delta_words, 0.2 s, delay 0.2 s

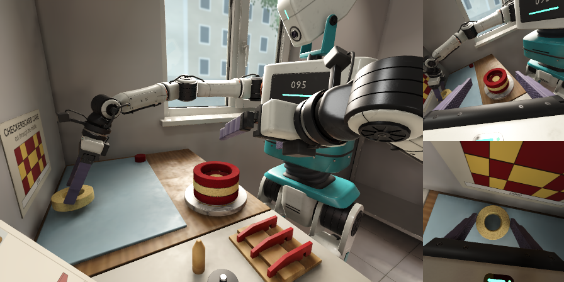R -393 292 500, -37 90 -24, -53 0 85, 98. L 95 107 413, -27 38 88, 96 19 21, 128. Base. Camera 1209, 1 26 96, 100 -2 0

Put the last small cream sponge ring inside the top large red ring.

R right 48 up 64 away 11 cw 1 close 2 L right 0 B500500500
